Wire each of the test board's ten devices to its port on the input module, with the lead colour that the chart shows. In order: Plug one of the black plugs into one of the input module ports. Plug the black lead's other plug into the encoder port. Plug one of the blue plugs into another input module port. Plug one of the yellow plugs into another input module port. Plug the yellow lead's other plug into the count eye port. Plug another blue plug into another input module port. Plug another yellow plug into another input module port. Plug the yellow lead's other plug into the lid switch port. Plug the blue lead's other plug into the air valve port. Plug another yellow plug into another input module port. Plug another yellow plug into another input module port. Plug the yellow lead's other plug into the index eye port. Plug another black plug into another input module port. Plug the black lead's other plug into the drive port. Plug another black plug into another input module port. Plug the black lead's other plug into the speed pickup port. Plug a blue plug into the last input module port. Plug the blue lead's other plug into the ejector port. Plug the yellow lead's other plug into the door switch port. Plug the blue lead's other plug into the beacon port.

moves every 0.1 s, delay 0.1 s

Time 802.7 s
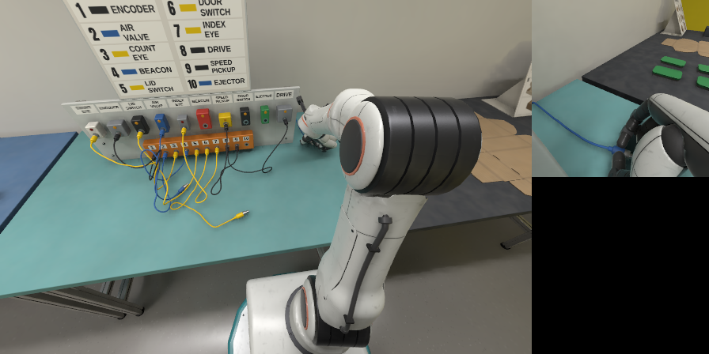C549 R548643425472586544591510539000t525551654i527580656m509564589r485560580l469559573e535537290 E492549

R502500500500501499500
R505500501499501499500
R507500502499501499500
R509501501499502498500
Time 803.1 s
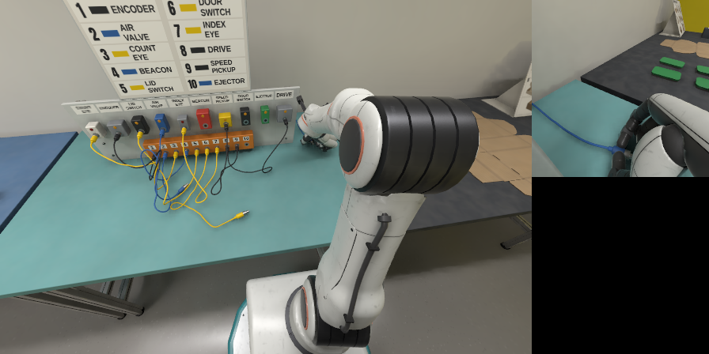C549 R550643426474586543592509538000t525551654i527579656m509564589r485560580l469559573e535537291 E492549

R510501501499502498500
R511501502498502498500
R511501502498502497500
R509501501498502497500
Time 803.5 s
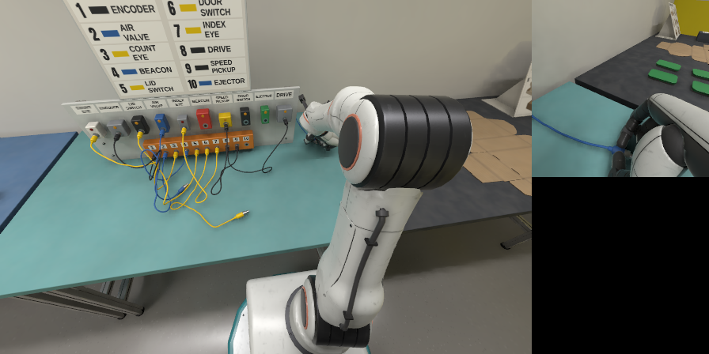C549 R554643427478588541593506535000t525551654i527579656m509564589r485560580l469559573e535538293 E492549

R509501501497502496500
R509500502497502495500
R509500502497502495500
R509500501497502495500
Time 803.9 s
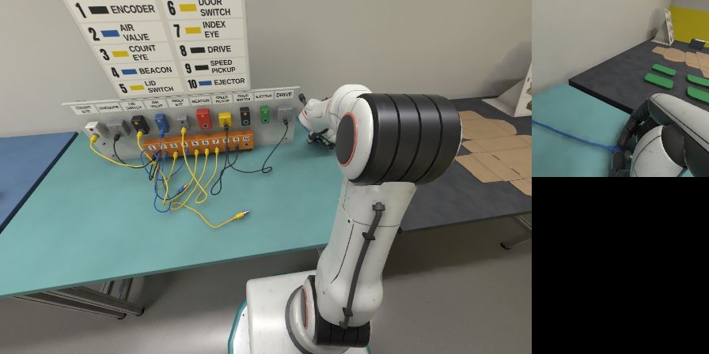C549 R558643427485591538594502533000t525551654i527579656m509564589r485560580l469559573e535539295 E492549

R507501501498502496500
R505501501
R503501500499501499500
hold
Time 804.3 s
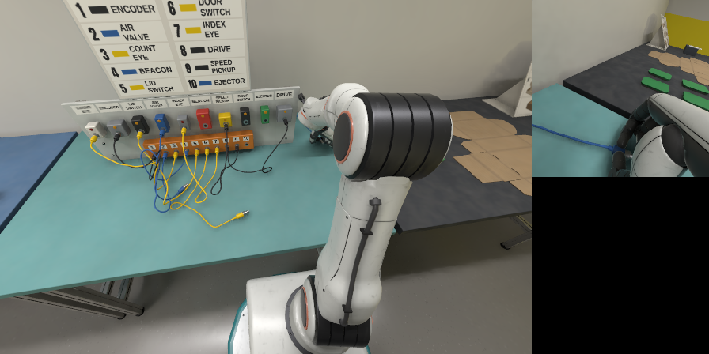C549 R561643428489593536595499531000t525551654i527579656m509564589r485560580l469559573e535539297 E492549

hold
Rt501508496i500492496m500500499r500501499
Rt501506497i500494497
R500502499t501505498i500496498
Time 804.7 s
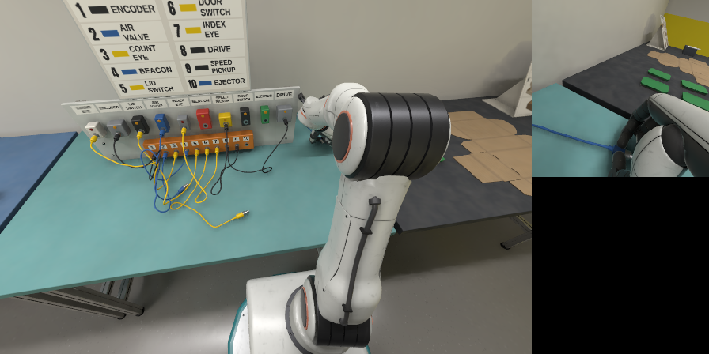C549 R561643428489593536595499531000t525551654i526579656m509564589r486561580l469559572e535539297 E492549

Rt501504499
R500502499i500497499
Rt501503499i500498499m500500501
Rm500500502r500500501
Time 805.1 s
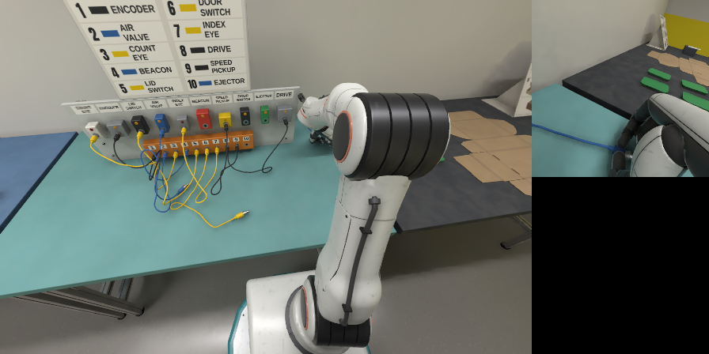C549 R561643428489593536595499531000t525551654i526579656m509564589r486561580l469559572e535539298 E492549

Ri500498500m500499503l501500501
Rt501502500i500498500r500499502l501499502
Rm500499502r500499502
Rm500500502r500499502l501499502
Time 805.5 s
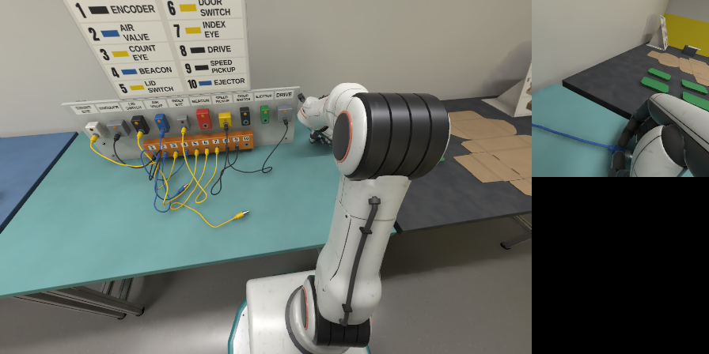C549 R561643428489593536595499531000t525551654i526580656m509563592r486560582l469558574e535539298 E492549

R500503499m500500502
Rm500500502r500500501
Rl500500501
Rr500500501
Rm500500501
hold
R500502499t500503499m500500502r500500501l501500501
Rt500506498i501494497m500500501
R500501500t501510496i502490495m500501499r500500498l500500499
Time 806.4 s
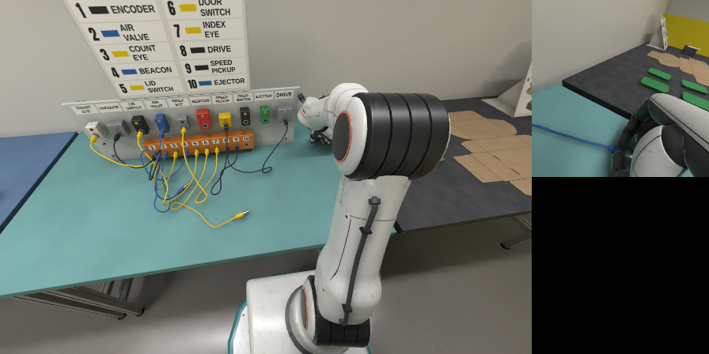C549 R561643428489593536595499531000t525551654i526580656m509562595r486559585l470558577e535539298 E492549

Rm500501497r499501496l500501497
Rt501511496m500501496
Rm500501496r500501497l500501498
R500500499r500501498
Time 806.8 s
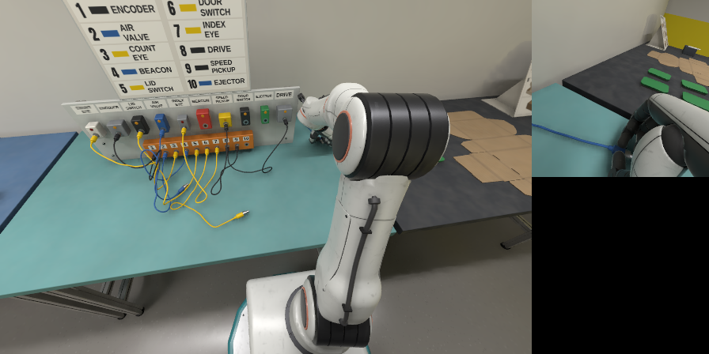C549 R561643428489593536595499531000t525551654i526579656m509563591r485560581l469559574e535539298 E492549

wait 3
Rt501505498i501495498
Rt501500500i500499500
Rt500499500i500501500
Rt500498500i500502500
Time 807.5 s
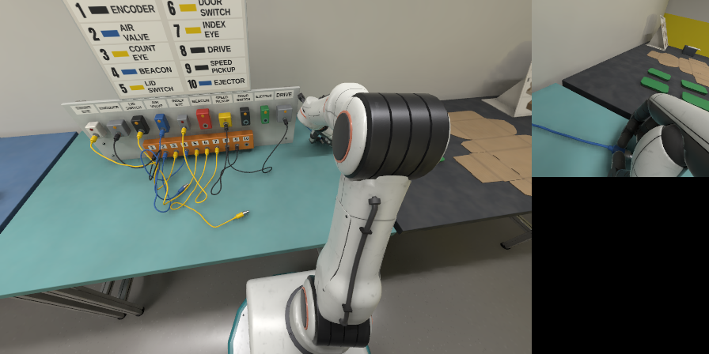C549 R561643428489593536595499530000t525550654i526580657m509564589r486561580l469559573e535539297 E492549

R500501500t500498500i500503500
Rt500497500
Ri500502500
hold
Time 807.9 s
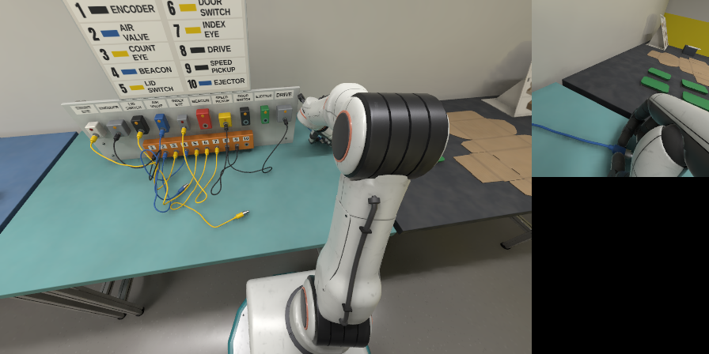C549 R561644428489593536595499530004t525548654i526583657m509564589r486561580l469559573e535540298 E492549

Rt499500500i499502500m500499505r500499502l500499502
Rt499501500m500499508r501495505
R501500499m500500508r500497509l501498507
R501501500m500500505r500499506l501499505
